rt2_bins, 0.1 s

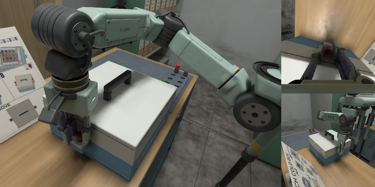R 603 307 924, 0 0 -100, 96 28 0, 27. Base. Camera 382 494 1260, 31 -75 -58, -87 -47 13

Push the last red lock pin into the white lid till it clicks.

0 128 128 130 128 128 128 179 128 128 128
